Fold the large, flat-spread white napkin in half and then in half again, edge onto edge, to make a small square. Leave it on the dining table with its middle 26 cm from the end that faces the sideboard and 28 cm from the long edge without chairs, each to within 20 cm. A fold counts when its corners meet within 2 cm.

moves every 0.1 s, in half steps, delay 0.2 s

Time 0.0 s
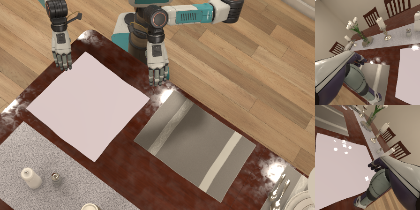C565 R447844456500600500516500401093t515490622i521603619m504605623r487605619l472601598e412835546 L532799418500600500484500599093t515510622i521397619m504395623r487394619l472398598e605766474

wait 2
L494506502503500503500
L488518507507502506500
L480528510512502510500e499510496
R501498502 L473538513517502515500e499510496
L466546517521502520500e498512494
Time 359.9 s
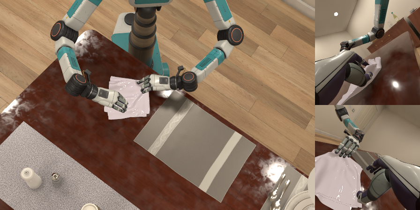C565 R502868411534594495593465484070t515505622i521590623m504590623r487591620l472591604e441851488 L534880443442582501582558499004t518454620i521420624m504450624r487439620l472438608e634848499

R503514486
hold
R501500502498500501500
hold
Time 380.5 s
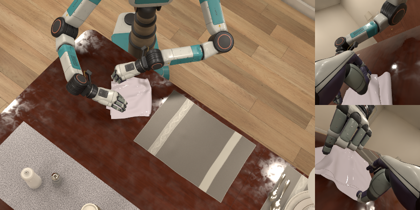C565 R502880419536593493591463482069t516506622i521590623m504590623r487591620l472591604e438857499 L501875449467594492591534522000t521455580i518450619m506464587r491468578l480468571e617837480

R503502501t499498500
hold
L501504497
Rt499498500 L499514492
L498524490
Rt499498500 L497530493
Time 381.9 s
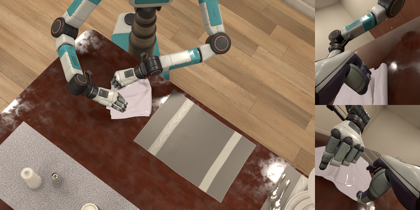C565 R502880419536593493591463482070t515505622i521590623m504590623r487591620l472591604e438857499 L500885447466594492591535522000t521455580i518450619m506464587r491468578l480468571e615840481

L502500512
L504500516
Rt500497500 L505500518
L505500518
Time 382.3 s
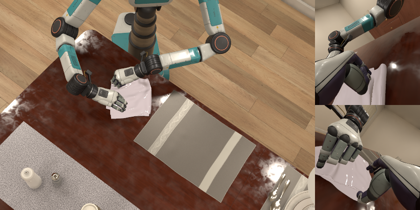C565 R502880419536593493591463483070t515505622i521590623m504590623r487591620l472591604e438857499 L500885449466594492591534522000t521455580i518450619m506464587r491468578l480468571e615841482

L503500518
L503500518
R499502503 L503500518
L502500516
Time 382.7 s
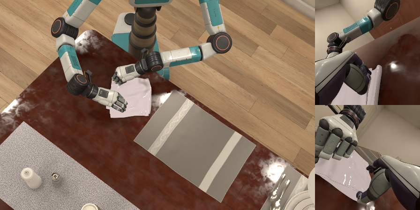C565 R502880419536593493591463483071t515504622i521590623m504590623r487591620l472591604e439857499 L501885453466594492591535522000t521455580i518450619m506464587r491468578l480468571e617843484

Rt499498500 L502500510
hold
R500502500
hold
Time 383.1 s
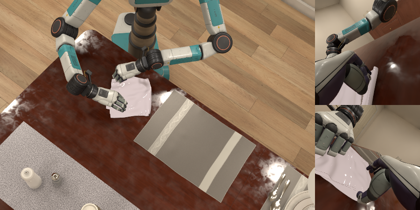C565 R502880419536593493591463483071t515505622i521590623m504590623r487591620l472591604e438857499 L502885455467594492591534522000t521455580i518450619m506464587r491468578l480468571e618844485

hold
L501494502
Rt500499500 L501490502
R500496500503500501500 L501484502
R500486500506502504500 L501480504
R495472498510506509500t500500501 L502478506
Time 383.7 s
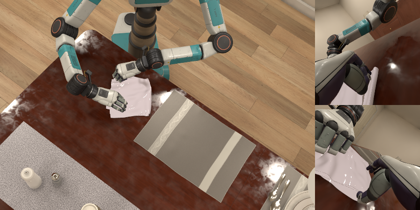C565 R502880419536593493591463482071t515505622i521590623m504590623r487591620l472591604e438857499 L502884455467594492591534522000t521455580i518450619m506464587r491468578l480468571e619844485

R490462497516508513500t500501500 L503478507
R480462497519508516500 L504482509
R471466496522510519500 L506486510
R464474497524510519500
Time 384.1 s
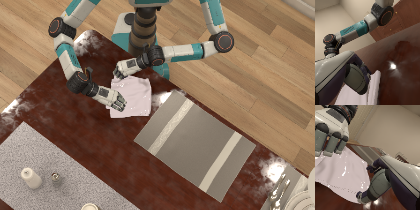C565 R500874419528596501593473475071t515505622i521590623m504590623r487591620l472591604e437854496 L502879457466594492591535522000t521455580i518450619m506464587r491468578l480468571e620843485

R459482494524510519500
R457492495523510521500
R459496494523510521500
R466502496523510521500
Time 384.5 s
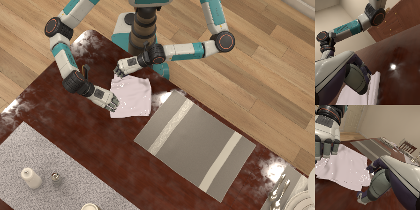C565 R491870418514598517593493465070t515505622i521590623m504590623r487591620l472591604e434846490 L503878458467594492591534522000t521455580i518450619m506464587r491468578l480468571e621842485

R473508496523510521500
R481508496522508517500
R490508497516506513500
R497504499507504508500
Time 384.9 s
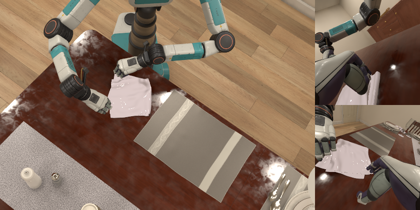C565 R483871417501594534590514458070t515505622i521590623m504590623r487591620l472591604e435841484 L503878458467594492591534522000t521455580i518450619m506464587r491468578l480468571e621842485

hold
hold
R500498500500500500500
hold
Rt500498500i500502499m500501500r500499500
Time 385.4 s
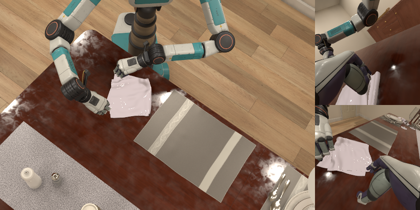C565 R482871417497592539588521457070t515505622i521590623m504590623r487591620l472591604e437840482 L503878458467594492591534522000t521455580i518450619m506464587r491468578l480468571e621842485

Rt500494501i501506499m501505501r500486499l500495502
Rt500489500i502510497m502510500r501465490l502475502
Rt500488500i503511497m502512500r503449470l507452488
Rt500491500m502510500r504459463l508454472
Rr503478471l507470466
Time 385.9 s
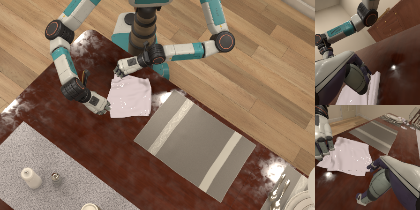C565 R482871417497592539588521457082t515499622i522596621m505595623r487574618l472582606e437840481 L503878458467594492591534522000t521455580i518450619m506464587r491468578l480468571e621842485

Rl504488478
Rr500499495l502497494
R501500504r500499498l502499497
R499502513l501500498 L493500494
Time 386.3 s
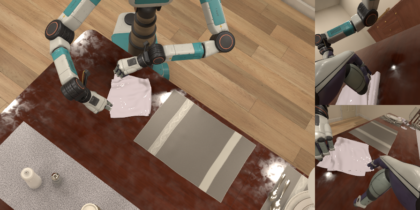C565 R482871417497592539588521457093t515490622i524603619m507605623r491532581l481533574e437840481 L503878458467594492591534522000t521455580i518450619m506464587r491468578l480468571e621842485

R496506523r500499498 L489500487
R495510532r500500499 L485504482e483490485
R495516536 L484510480
R496522534 L485516482
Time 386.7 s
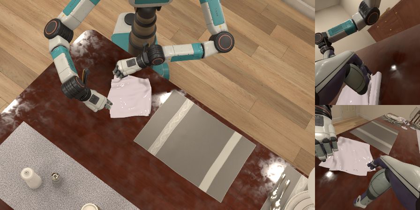C565 R482872420497592539588521457093t515490622i524603619m507605623r491531579l481532571e435840484 L502878456467594492591534522000t521455580i518450619m506464587r491468578l480468571e619842484

R497526527 L485520484
R496526519 L492524490
R498524511 L496522495
R500518504 L497516499
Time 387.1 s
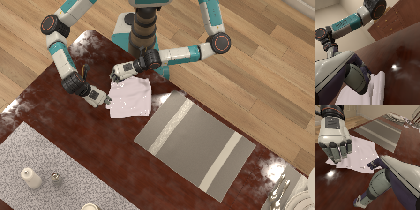C565 R481877427497592539588521457093t515490622i524603619m507605623r491531578l481532571e431842490 L498882452467594492591534522000t521455580i518450619m506464587r491468578l480468571e615841482

R501510502 L500512500
R501506502
Rm499500499
hold
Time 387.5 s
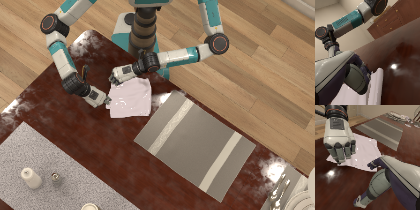C565 R481881428497592539588521457093t515490622i524603619m507605623r491531578l481532571e430843492 L498885451466594492591535522000t521455580i518451619m506464587r491468578l480468571e614843482

hold
L500504504
L499504509i500499500
L499502513
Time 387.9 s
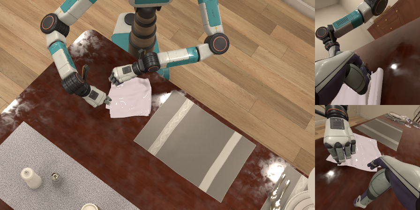C565 R481881428498592539588520457093t515490622i524603619m507605622r491531578l481532571e430843492 L498885451466594492591535522000t521455580i518451619m506464587r491468578l480468571e614843482

L498502518
L499504520
Rm499500501 L500502522i500501500
L502502523
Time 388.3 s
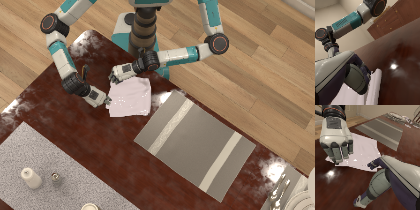C565 R481881428498592539588520457093t515490622i524603619m507605622r491531578l481532571e430843492 L497885454466594492591535522000t521455580i518449620m506464587r491468578l480468571e614844483

L503502520
L505502519i500502499
L505500518
L504500516
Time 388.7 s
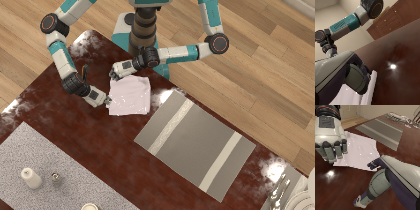C565 R481881428498592539588520457093t515490622i524603619m507605623r491531578l481532571e430843492 L498886458466594492591535522000t521455580i518449620m506464587r491468578l480468571e615847486

L502500512i500499500
Li500498501
L501500502i500498501
Rm498501500
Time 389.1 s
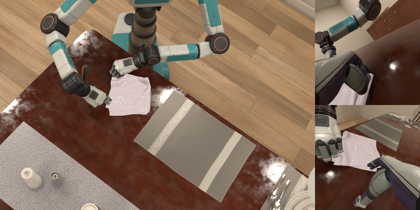C565 R481881428498592539588520457093t515490622i524603619m507605623r491531578l481532571e430843492 L499886461467594492591535522000t521455580i518450619m506464587r491468578l480468571e617848487

Li500503499
L500498500
R500500500 L498494501i500504499
R500496500 L497488499
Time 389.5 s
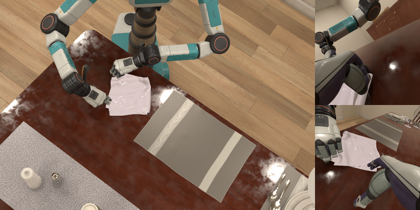C565 R481881428498592539588520457093t515490622i524603619m506605623r491531578l481532571e430843492 L499886462467594492591534522000t521455580i518450619m506464587r491468578l480468571e617848487

R498492501 L495480491i500499500
R498490501m500500499 L492478486
R498492501m501500500 L495484481
R496496501 L497494475
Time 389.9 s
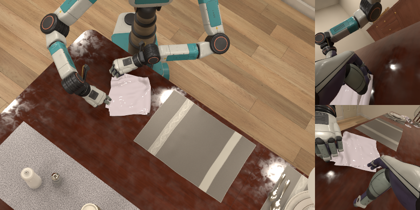C565 R481880428497592539588521457093t515490622i524603619m505606623r491531578l481532571e430843492 L498883460466594492591534522000t521455580i518451619m506464587r491468578l480468571e616847486

R496502501 L500506477
R496506501m501499500 L499516481
R498508501 L499520487
R500506500 L500516494
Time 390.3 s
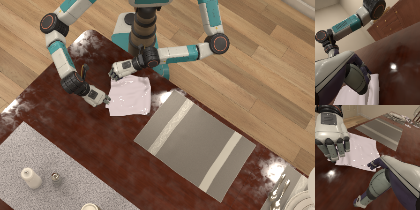C565 R480880428497592539588521457093t515490622i524603619m506606623r491531578l481532571e430842492 L497883455467594492591534522000t521455580i518450619m506464587r491468578l480468571e615845484

R500504500 L500512500
R500504500 L501508502
hold
Rm499501500
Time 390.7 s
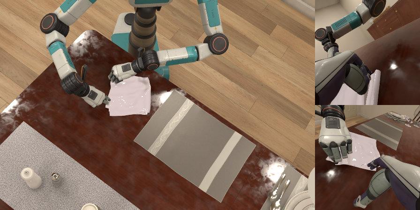C565 R480881428497592539588521457093t515490622i524603619m507605623r491531578l481532571e430843492 L497885454466594492591535522000t521455580i518451619m506464587r491468578l480468571e614845484

L500506504
L502506510
L502506516
Rm498502500 L503506518
L503506520
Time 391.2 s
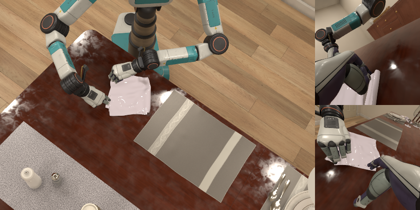C565 R480881428498592539588520457093t515490622i524603619m507604623r491531578l481532571e430843492 L497885455466594491591535522000t521455580i518450619m506464587r491468578l480468571e614846484

L504506522
Rm498503499 L503506520
L503506520i500502499
L503506518
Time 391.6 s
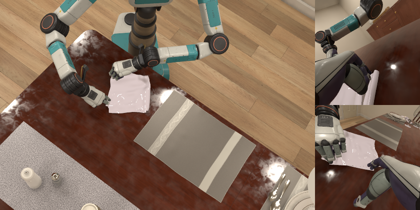C565 R480881428498592539588520457093t515490622i524603619m507604623r491531578l481532571e430843492 L498885459466594491591535522000t521455580i517449620m506464587r491468578l480468571e615848486

L503506514i500503499
L504506509i501504499
Rm498503500
L501506502i501504499
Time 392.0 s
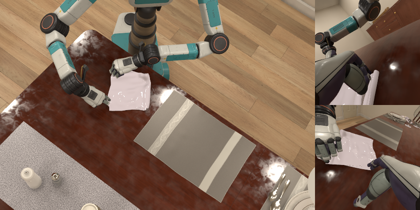C565 R480881428498592539588520457093t515490622i524603619m507605623r491531578l481532571e430843492 L498886462466594491591535522000t521455580i517448620m506464587r491468578l480468571e616849488

hold
R500502500 Li500503499
R501498502 Li500503499
R500492504
R500486511
R499486515m501499500
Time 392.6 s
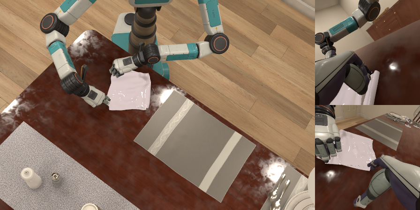C565 R480881428498592539588520457093t515490622i524603619m506606623r491531578l481532571e430843492 L498885462466594492591535522000t521455580i518450619m506464587r491468578l480468571e616849488

R499496520m501498500 L503504501
R498508518m501498500
R499514513
R500512506
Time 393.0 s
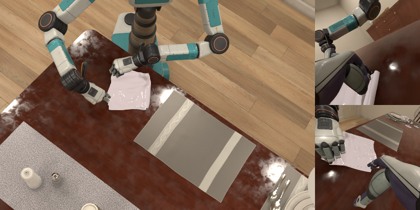C565 R480879432497592539588521457093t515490622i524603619m506606623r491531578l481532571e428842495 L498885462466594492591535522000t521455580i518451619m506464587r491468578l480468571e616849488

R501510502
R501510502 Li500502499
Li500501499
hold
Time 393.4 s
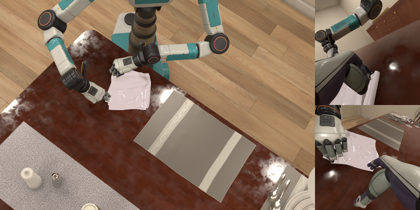C565 R480881433498592539588520457093t515490622i524603619m506604623r491531578l481532571e427842496 L498885463466594492591535522000t521455580i518451619m506464587r491468578l480468571e616849488

hold
Rm499502501 L501504504
L503504507i500501500
L504504511
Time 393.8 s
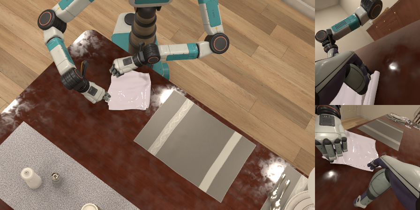C565 R480881433499593538588519456093t515490622i524603619m507604623r491531578l481532571e427843497 L498885463466594492591535522000t521455580i518451619m506464587r491468578l480468571e616849488

Rm499503500 L503504514
L503504514
L502504510
Rm499504499 L502504506i500501500
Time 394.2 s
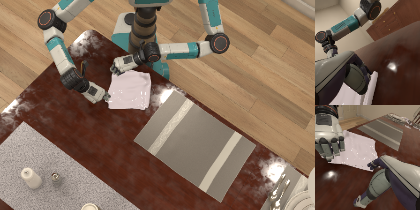C565 R480881433499593538588519456093t515490622i524603619m507604624r491531578l481532571e427843497 L499885465466594492591535522000t521455580i518451619m506464587r491468578l480468571e617850489

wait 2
Rm498504499
hold
L502504506
Rm498505499 L504504509
L504504511
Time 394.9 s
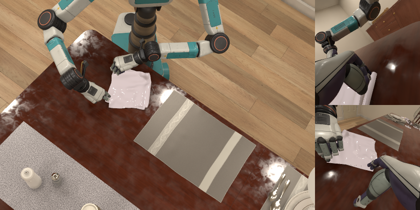C565 R480881433499593538588519456093t515490622i524603619m507604623r491531578l481532571e427843497 L499885466466594491591535522000t521455580i518450619m506464587r491468578l480468571e617851490

L503504514
L503504514
L503504514
L503504514
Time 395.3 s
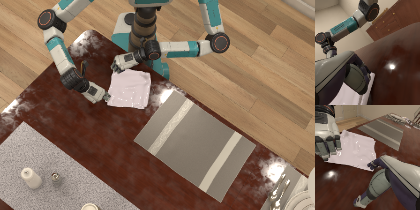C565 R480881433499593538588519457093t515490622i524603619m507604623r491531578l481532571e427843497 L499885468466594491591535522000t521455580i518450619m506464587r491468578l480468571e618852491

L504504511
Rm498505500 L502502506
hold
Rm498506500
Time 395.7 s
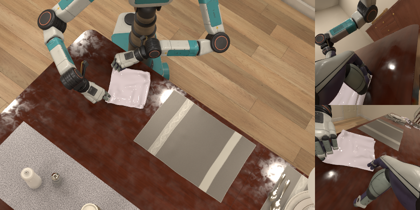C565 R480881433499593538588519457093t515490622i524603619m506605623r491531578l481532571e427843497 L500886470466594491591535522000t521455580i518450619m506464587r491468578l480468571e619853493

Rm498506499
hold
L500498500i500502499
L500494500
R501504502501498502500 L502488499e502490493
R503496501498496501500 L502480499e503486490
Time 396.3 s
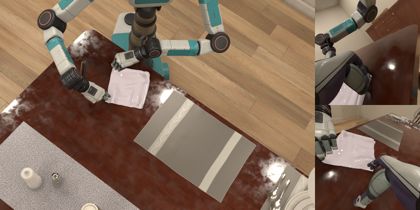C565 R479881433499593538588519457093t515490622i524603619m506604623r491531578l481532571e427843497 L500885471467594492591534522000t521455580i518451619m506464587r491468578l480468571e619853492

R506484498494494496500 L504474499i500498501
R512472491490490491500m500499500 L505468496
R525466475484488487500m501496501 L508468493i500499500
R537466462479486485500 L512470491
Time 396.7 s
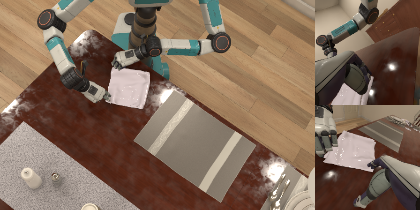C565 R480880433499594535590516459093t515490622i524603619m505610622r491531578l481532571e426842497 L500882470466594492591534522000t521455580i518451619m506464587r491468578l480468571e619851491

R547474454479484485500m501497500 L513474491
R552482450479484485500 L510480492i500502500
R553490448478486483500 L505490496
R551496448478486483500 L502496499
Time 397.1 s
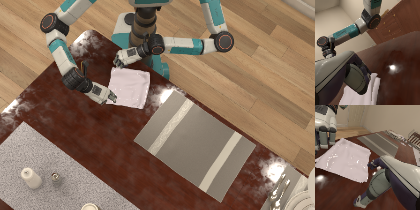C565 R488873425507597522595501467093t515490622i524603619m506606623r491531578l481532571e431844492 L503875469467594492591534522000t521455580i518451619m506464587r491468578l480468571e622847489

R547500454476486483500 Li500499501
R541504461476486483500
R525506475479486485500
R512508487484490487500
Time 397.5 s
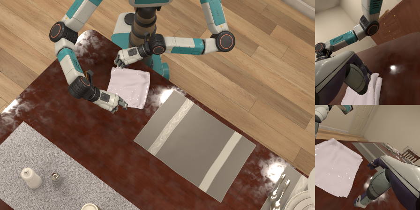C565 R500872413518598507597484480093t515490622i524603619m506605623r491531578l481532571e441848485 L503874468467594492591534522000t521455580i518452619m506464587r491468578l480468571e622846488

R505506496491494493500
hold
hold
hold
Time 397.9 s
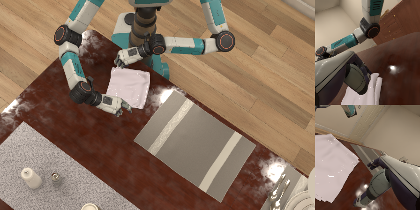C565 R504873409527596498596473490093t515490622i524603619m506605623r491531578l481532571e444850484 L503874468467594492591534522000t521455580i518451619m506464587r491468578l480468571e622846488

R495498504501500502500t500502499i500499500m500498500
R488498509504500505500t500506499i500495501m500494500
R485498512507498508500t500508500i500493502m500491500
R483498513508496510500t500510500i500491502m500490500
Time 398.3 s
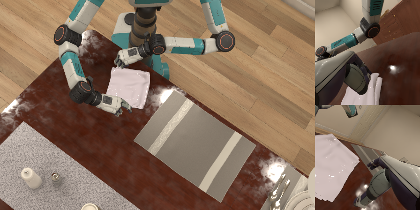C565 R503873409526597498596474490093t515491622i524603619m506604623r491531578l481532571e444850484 L503874468467594492591534522000t521455580i518451619m506464587r491468578l480468571e622846488

R482500514508496510500t500510500i500491502m500489500
R480500516510498509500t500511500i500491502m500489500
R482502515510498509500t500511500i500490501m500489500
R482504515508496510500t500509500i500490501m500489500
